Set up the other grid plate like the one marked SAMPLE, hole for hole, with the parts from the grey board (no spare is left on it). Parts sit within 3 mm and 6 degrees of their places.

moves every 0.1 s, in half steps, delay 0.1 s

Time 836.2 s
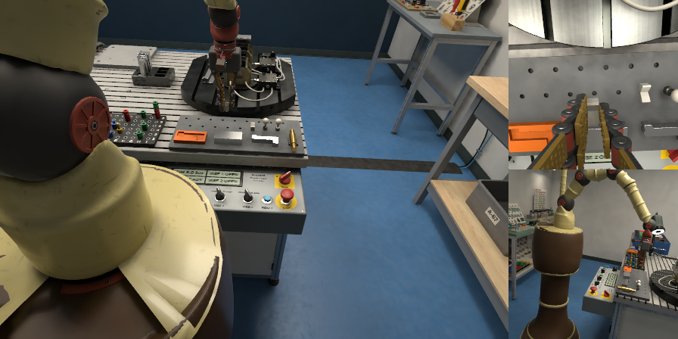C542 R475626467502600500600498499013e459481395

R389496506
R391496506
R392496505
R392498505
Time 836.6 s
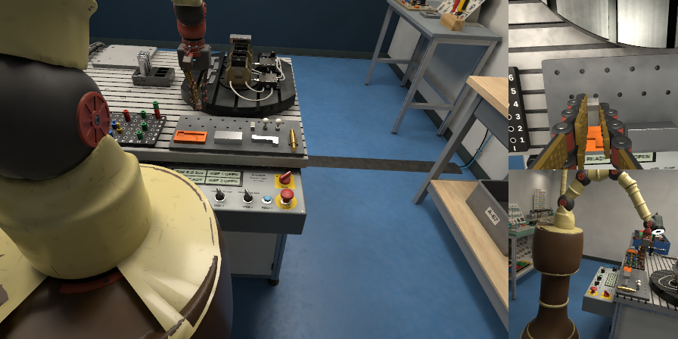C542 R452626469502600500600498499013e447480396

R390500504
R390502504
R390500504
R391498502
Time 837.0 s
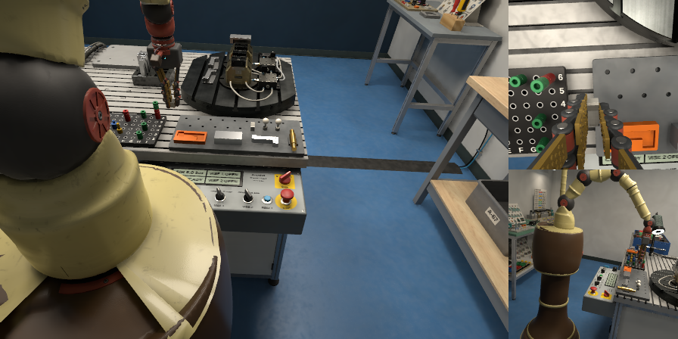C542 R430626470502600500600498499013e435481397

R393496503
R393498501
R393496503
R393494503
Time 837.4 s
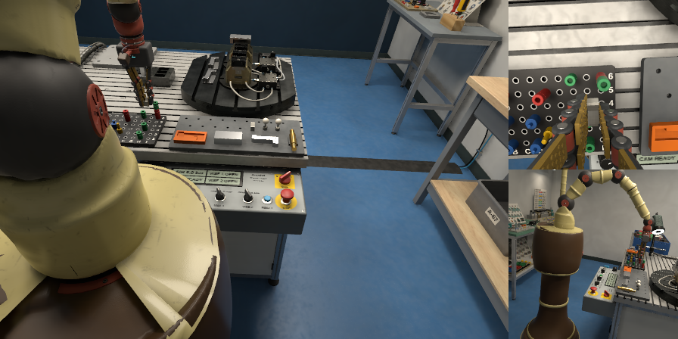C542 R408627471502600500600498499013e423484397

R400492506
R410496503
R422496504
R432496502
